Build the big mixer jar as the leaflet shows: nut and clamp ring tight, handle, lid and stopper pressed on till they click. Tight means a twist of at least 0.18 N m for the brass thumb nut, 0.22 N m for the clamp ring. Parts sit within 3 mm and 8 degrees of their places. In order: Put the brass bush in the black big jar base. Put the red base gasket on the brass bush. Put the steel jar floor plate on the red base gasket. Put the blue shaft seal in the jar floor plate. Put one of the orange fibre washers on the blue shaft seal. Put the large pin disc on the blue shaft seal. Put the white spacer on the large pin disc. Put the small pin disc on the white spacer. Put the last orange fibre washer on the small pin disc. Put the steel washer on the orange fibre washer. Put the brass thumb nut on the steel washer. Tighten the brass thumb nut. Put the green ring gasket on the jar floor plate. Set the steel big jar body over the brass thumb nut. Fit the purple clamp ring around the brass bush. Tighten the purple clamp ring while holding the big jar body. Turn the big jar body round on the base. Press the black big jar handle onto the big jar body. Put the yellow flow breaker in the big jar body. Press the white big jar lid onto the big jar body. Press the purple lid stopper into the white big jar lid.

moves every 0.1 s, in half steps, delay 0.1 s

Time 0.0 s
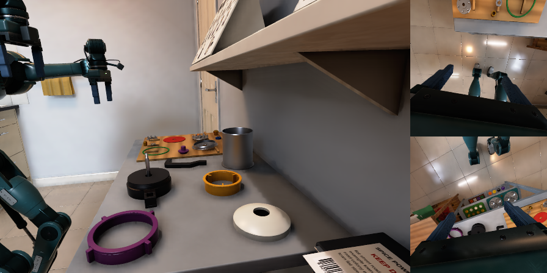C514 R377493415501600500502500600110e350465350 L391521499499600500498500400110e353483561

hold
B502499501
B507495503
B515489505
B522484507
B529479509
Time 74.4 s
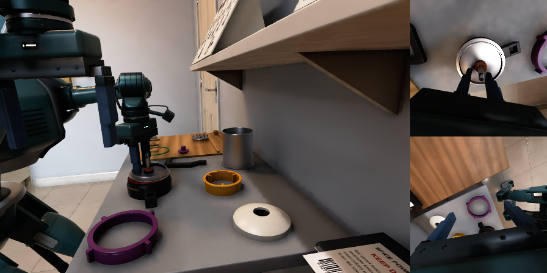C514 R454518322501600500400501506110e401497280 L455558396500600500464500407031e437507468

L494500502
L494500502
hold
L498500500
L496500500
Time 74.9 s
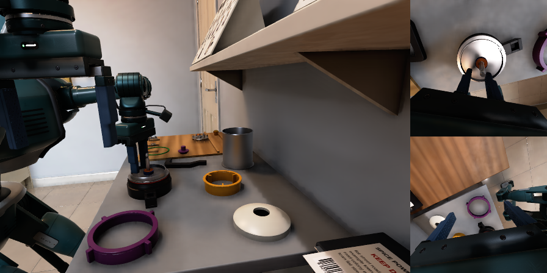C514 R454518322501600500400501506110e401497280 L453558396500600500464500407031e437507469

L496500502
L496500502
hold
hold
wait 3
L500470500
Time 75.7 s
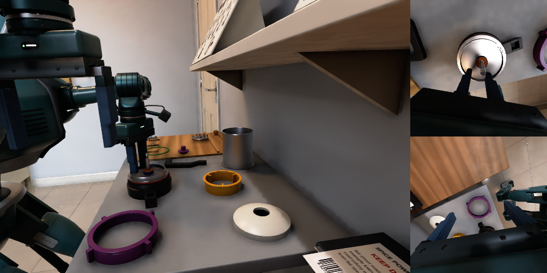C514 R454518322501600500400501506110e401497280 L453558397500600500464500407030e437507470

L502440500
L504434500502498500500
L508444506500496498500
L512460526500492496500
L516480552500488494540
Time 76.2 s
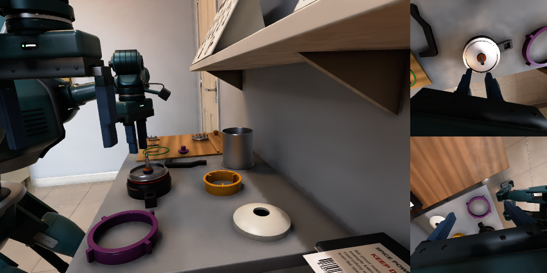C514 R454518322501600501400501506110e401497280 L454544398501600500467501406031e436500469

L522494576498488494540
L528504596498488494540
L530514606498490492540
L528518610500490492537
L526522612500488492500
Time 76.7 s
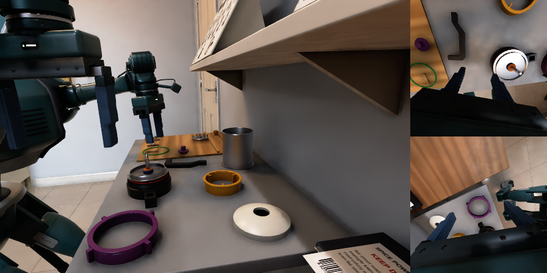C514 R454518322501600501400501506110e401497280 L461544422508600499477501403063e432500490

L526526610500488490500
L526528610500488488500
L524526610500488486500
L524524612500486486500
L528522612500486488500
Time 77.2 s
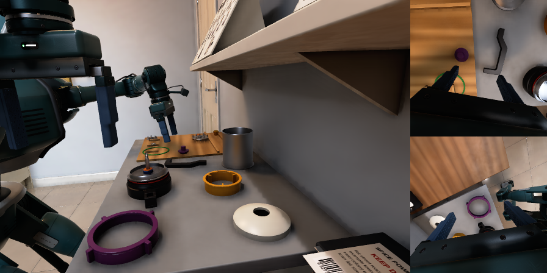C514 R454518322501600501400501506110e401497280 L468551453519598500489502401087e419506514

L530518612500486492500
L532512612500488494500e450504542
L536506610500488496500
L538500608500488498500
L540500606500488500500
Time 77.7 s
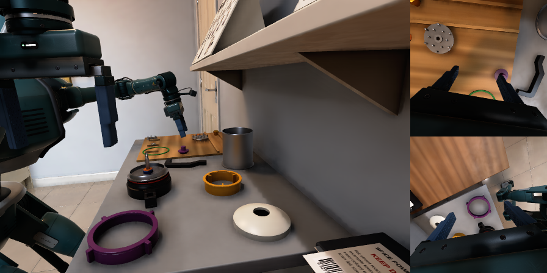C514 R454518322501600501400501506110e401497280 L477555484525597502502502400087e405510528

L540502602498488500500
L538506588498488500500
L534510572500490498500
L528520546500490498500
L520528526500492498500
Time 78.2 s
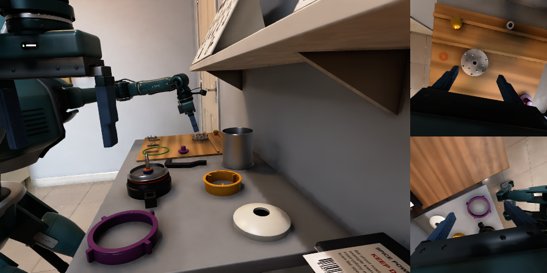C514 R454518322501600500400501506110e401497280 L486556507525597503511500401087e402511530

L510522510
L504506502502498498500
hold
hold
hold
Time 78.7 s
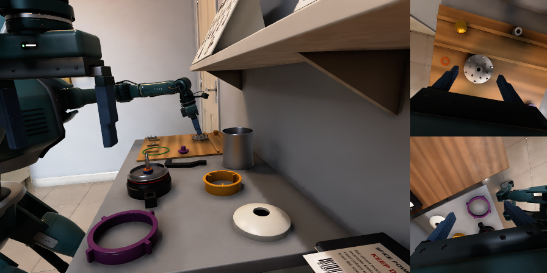C514 R454518322501600501400501506110e401497280 L489560511526597505515501401087e403513529

L506516500498500500500
L510532500
L510534500
L508524500500502498500
L504514500
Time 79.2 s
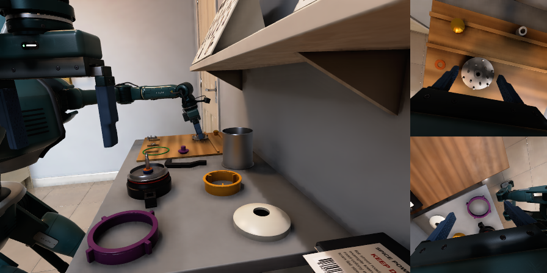C514 R454518322501600500400501506110e401497280 L491566511526597504515500401087e404515528

L500506500500500500500
hold
hold
L500498500500500500460
L500498500500500500460
L500500500500500500460
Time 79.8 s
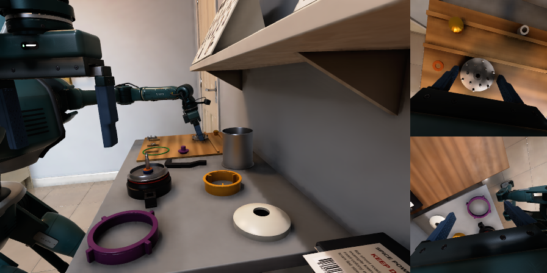C514 R454518322501600500400501506110e401497280 L491567511526596504515500401083e404516528

L500500500500500500460
L500500500500500500490
L500500500500500500490
L500500500500500500490
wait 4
L500478498500502500500
L498456492500506500500
L492454470500514500500
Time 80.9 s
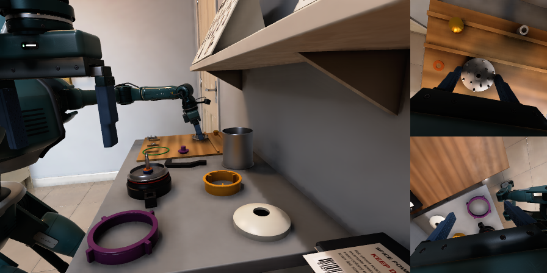C514 R454518322501600500400501506110e401497280 L491565510526596503514500401075e404515528

L486466446500520500500
L480476422500520500500
L476482402500520500500
L472484392500520500500e518484486
L470486388498520502500
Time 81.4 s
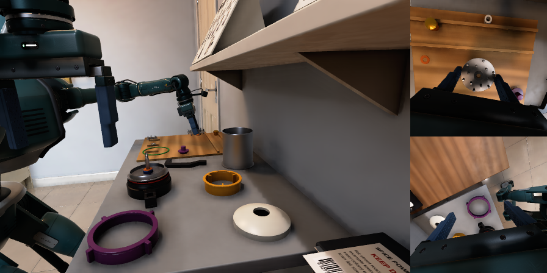C514 R454518322501600500400501506110e401497280 L487557496527596500499500400075e405512528

L470488386498520502500
L470488386500520500500
L470484388500522500500
L470482388498522500500
L470480388498520500500
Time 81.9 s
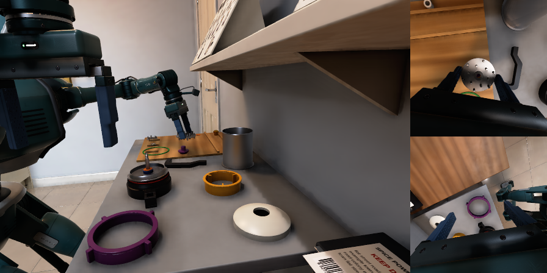C514 R454518322501600500400501506110e401497280 L479553465526596495480500402075e414509520

L470478390500520500500
L470474390500522500500
L470472390500520502500
L470470390500520500500
L472470392498520500500
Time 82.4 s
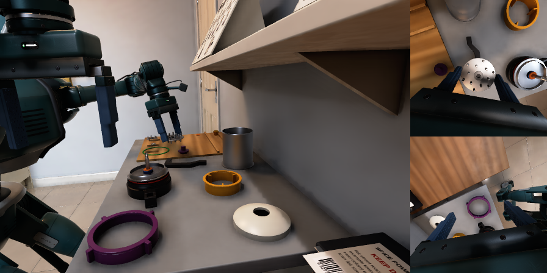C514 R454518322501600500400501506110e401497280 L470546431524597489459500409075e426504504

L470470394498518500500
L472472396500518500500
L474480406500520500500
L478490422498520500500
L484508446498518500500
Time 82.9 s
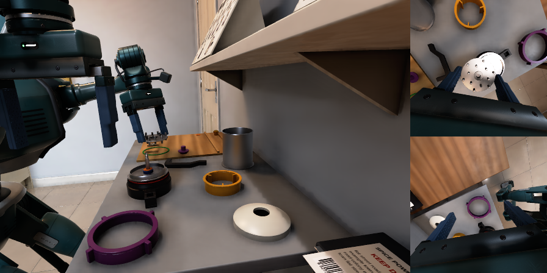C514 R454518322501600500400501506110e401497280 L462538402521597485443500418075e434499482

L490520466500516500500
L496516484500510500500
hold
hold
hold
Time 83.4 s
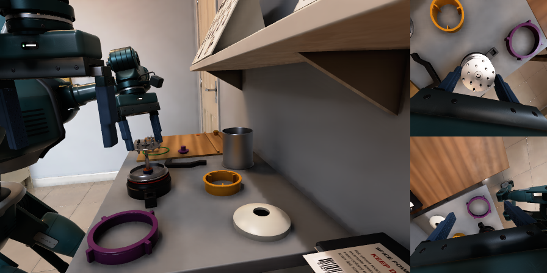C514 R454518322501600500400501506110e401497280 L460541394519597482433499425075e435500476

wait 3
L500502500
L500504500500502498500
L500506502
L500508502
L500512500
L500512500
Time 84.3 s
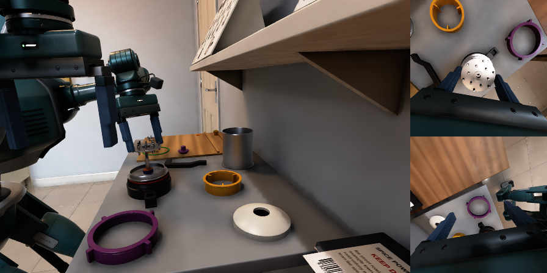C514 R454518322501600500400501506110e401497280 L460542394520596482433500426075e435501477

L500510500
L500510500
L500510500
L500510500
L500510500
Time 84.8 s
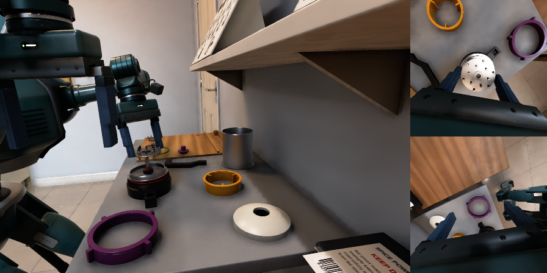C514 R454518322501600500400501506110e401497280 L460545394520596482433500426075e436503477

L500512500
L500512500
L500510500
L500510500
L500512500
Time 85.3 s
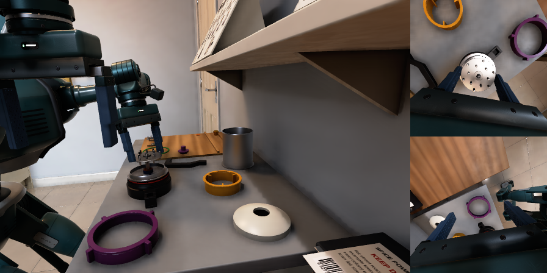C514 R454518322501600500400501506110e401497280 L460549394520596482433500426075e436504477

L502512500
L502510500
L502510500
L502512500
L502512500
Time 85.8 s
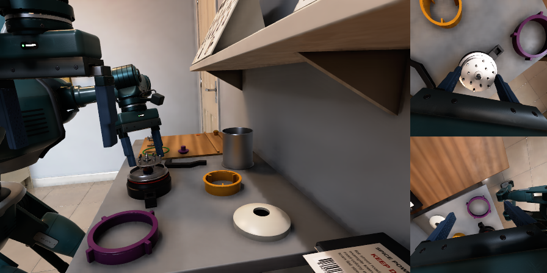C514 R454518322501600500400501506110e401497280 L460552394519596482433500426075e436506477

L502512500
L502512500
L502512500
L502510500
L502510500
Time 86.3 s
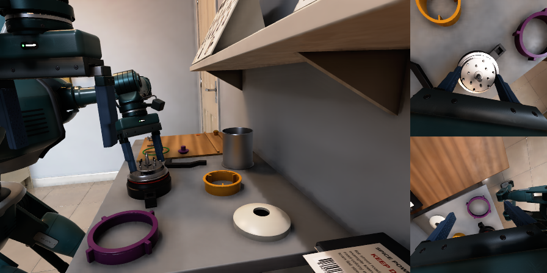C514 R454518322501600500400501506110e401497280 L460555394519596482433500426075e436508477

L502510500
L500510500
hold
hold
hold
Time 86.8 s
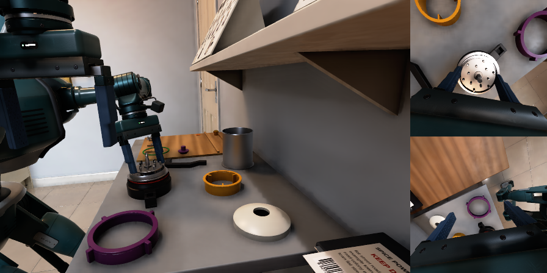C514 R454518322501600500400501506110e401497280 L460556394520596482433500426075e436508478

L500500500500500500500
hold
hold
hold
L502500500500500500514
L502500500500500500509
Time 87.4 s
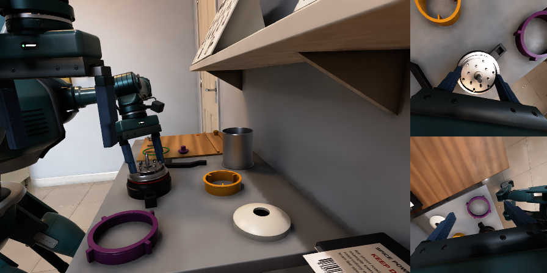C514 R454518322501600500400501506110e401497280 L459556394520596482433500426075e436508478

hold
hold
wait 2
L498476500500500502500
L500452500
L502446502500496498500
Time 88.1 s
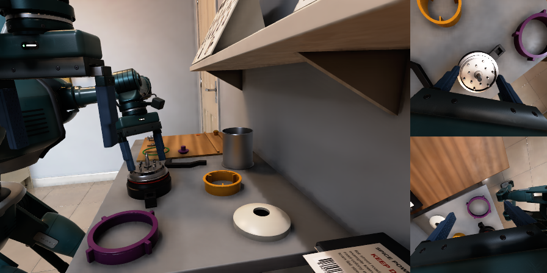C514 R454518322501600500400501506110e401497280 L460552394520596482433500426084e436507478

L506452510498490498500
L516464530498486496500
L526478552498482496460
L536490574496480496460
L546498590496478494460
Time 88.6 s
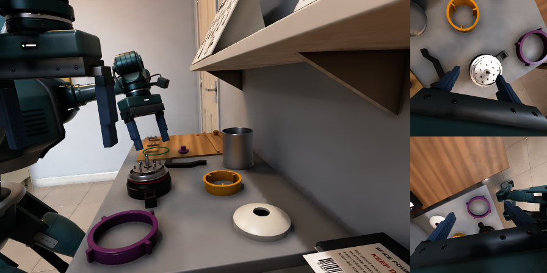C514 R454518322501600501400501506110e401497280 L464542402525595483443500418077e434501482

L552508596496478494460
L552514598498480494500
L554520598498480494500
L554526594498480492500
L556532592500480490500
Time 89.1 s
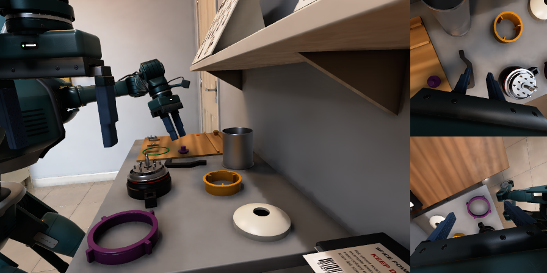C514 R454518322501600501400501506110e401497280 L479546429534593486460500408033e427505502

L556534592500478490500
L558532592500478492500
L558530594500478492500
L556526596500478492500
L554518596498480494500
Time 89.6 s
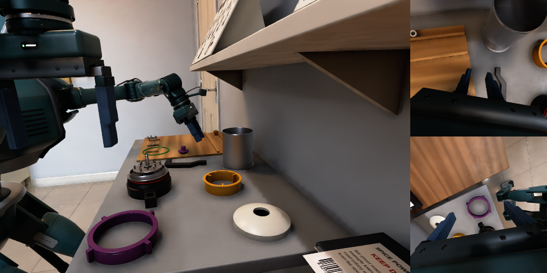C514 R454518322501600501400501506110e401497280 L494554455543590493480502402033e420511513

L552508598498480494500
L552502600500480496500
L550500598500482498500
L548498592498480498500
L544500582498480498500
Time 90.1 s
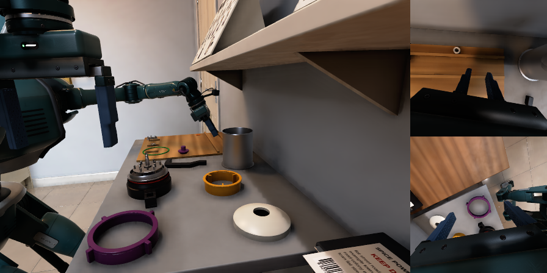C514 R454518322501600501400501506110e401497280 L509556483547588501499501400033e417514517

L538506566498482496500
L532518542498484496500
L526524522500486498500
L514516508502492498500
L504506502
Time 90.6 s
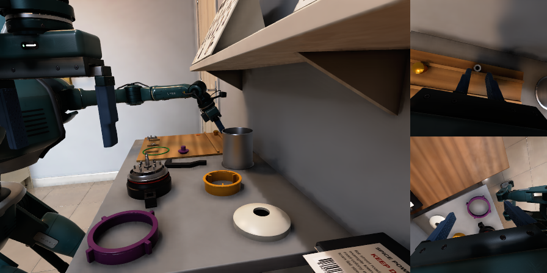C514 R454518322501600500400501506110e401497280 L518560496548587507514500401033e419515514

L500500500
hold
hold
L510514502
L520528504498498500500
L520530504
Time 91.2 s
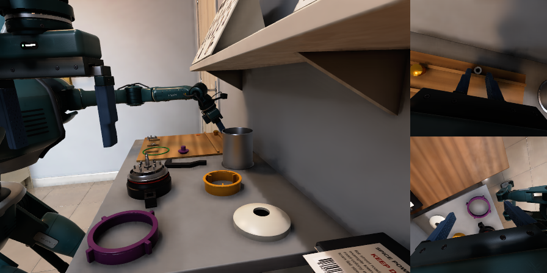C514 R454518322501600500400501506110e401497280 L520562496549587507515500401033e420516514

L514522502
L506512500
L502504500
hold
L500500500502500500467
hold
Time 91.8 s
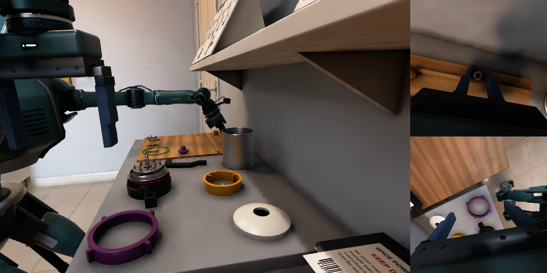C514 R454518322501600500400501506110e401497280 L522566497549587507515499401033e422518511

hold
hold
hold
hold
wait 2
L500476498500504500500
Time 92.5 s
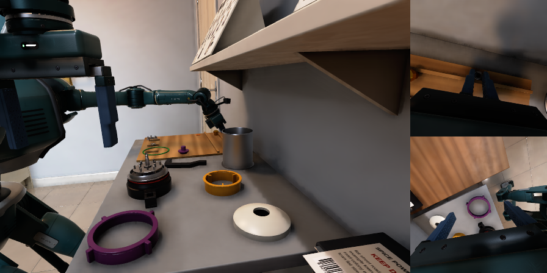C514 R454518322501600500400501506110e401497280 L522566497549587508515500401018e422518510

L496456492500508500500
L484456474500516500500
L474468454500522500500
L460478432498524500500
L450482414498526500500
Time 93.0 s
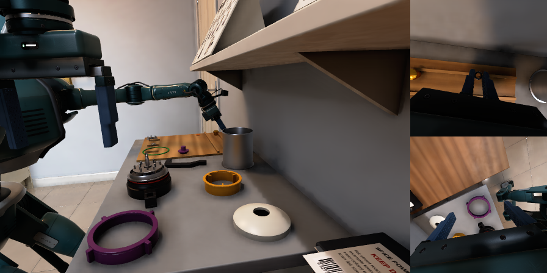C514 R454518322501600500400501506110e401497280 L519558491549587502504500400018e421515513

L444484404500524500500
L442486400500524502500
L440488400500524502500
L440488400500524502500
L440486398500524500500
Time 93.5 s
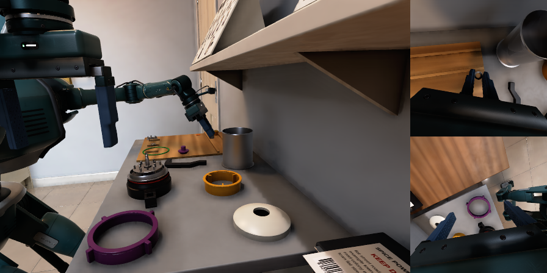C514 R454518322501600500400501506110e401497280 L502553462548587489479500402018e418513516

L442482398498524500500
L440480402500526502500
L440478402500526502500
L442474402500524500500e522476468
L442472402500524500500
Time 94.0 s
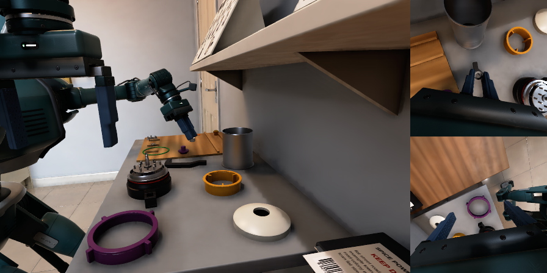C514 R454518322501600500400501506110e401497280 L485547435544587478456500410018e422511511

L440470402500524500500
L440470404498522502500
L442472406498522502500
L444474408500522500500
L450480418500524500500
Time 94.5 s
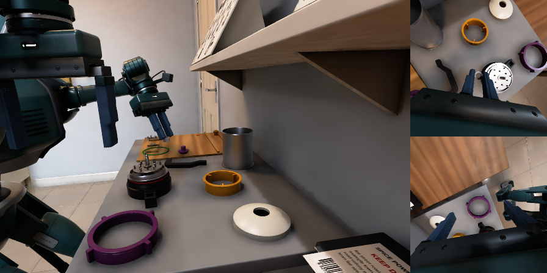C514 R454518322501600500400501506110e401497280 L469539408538587469437499422018e429505498

L456490432500524500500
L470508452498522500500
L482520470498520500500
L492516486500512500500
L498506496500504500500
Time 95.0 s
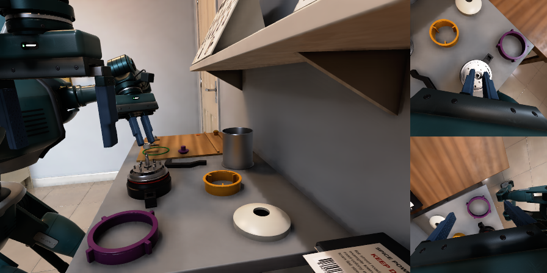C514 R454518322501600500400501506110e401497280 L460540394531587462423499436018e433504488

hold
hold
hold
L500500500
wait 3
L500504500502500500500
L500508500
L500510500
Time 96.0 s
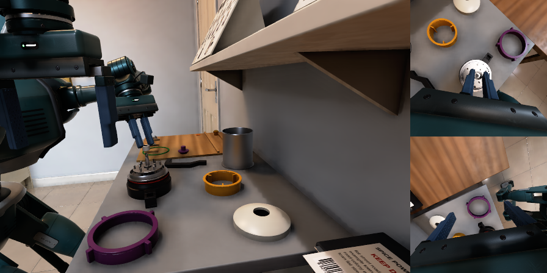C514 R454518322501600500400501506110e401497280 L460541393531587462423500437018e433505488

L500510500
L500510502
L498512502
L498512500
L500512500
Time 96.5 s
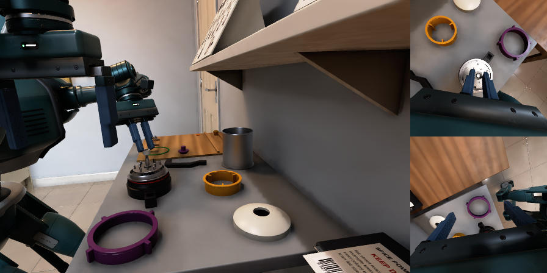C514 R454518322501600500400501506110e401497280 L460544394531587462423500437018e433506488

L500512500
L500510500
L500510500
L500510500
L500512500
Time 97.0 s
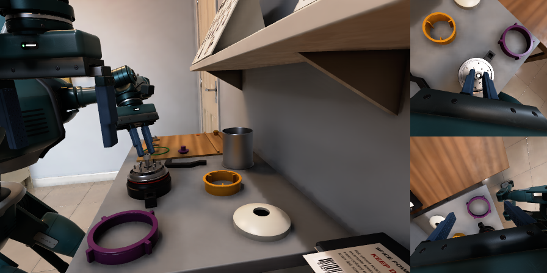C514 R454518322501600500400501506110e401497280 L460547394531587462423500437018e434508488

L500512500
L500512500
L500510500
L500510500
L500512500
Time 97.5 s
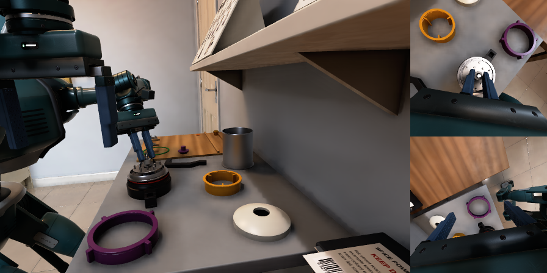C514 R454518322501600500400501506110e401497280 L460550393531587462423500437018e434509488

L500512500
L500508500
hold
L500500500500500500500
hold
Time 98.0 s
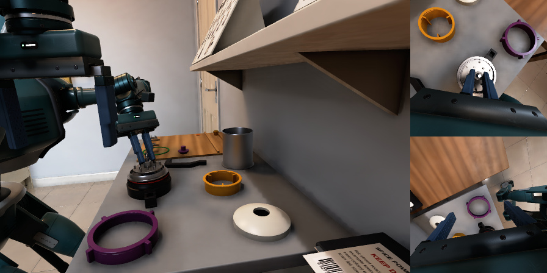C514 R454518322501600500400501506110e401497280 L460551394531587462423500437018e434510489

hold
hold
hold
hold
L500500500500500500515
L500502500500500500506
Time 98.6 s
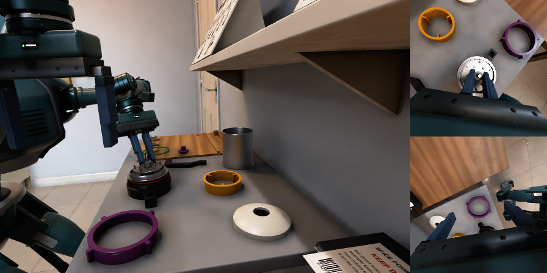C514 R454518322501600500400501506110e401497280 L460551394531587462423500437018e434510489

hold
L500500500
L500500498
hold
hold
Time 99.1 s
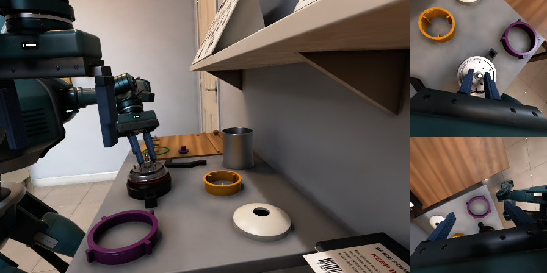C514 R454518322501600500400501506110e401497280 L460551394531587462423500437024e434510489

L500474500500500502500
L500452504500494502500
L498458520498470508500
L494476540494448514540
L490492568492440514540
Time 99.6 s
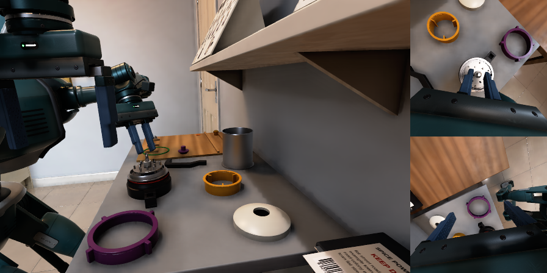C514 R454518322501600501400501506110e401497280 L459544395532588465430497429024e433506489

L484504590492442514537
L482514604492444514500
L480520612494444514500
L478522616494446514500
L476524616494448514500
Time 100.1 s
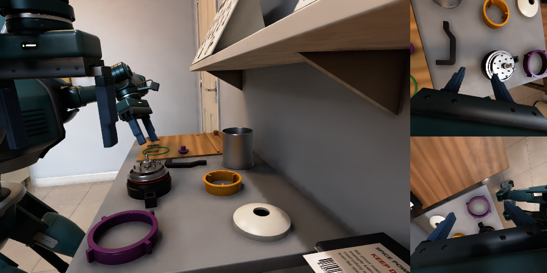C514 R454518322501600501400501506110e401497280 L455545420537590478479485403064e425506506

L476524616494446516500
L478520616494444516500
L478518616494442516500
L476516616494442516500e416506560
L474514616494442516500e412500552
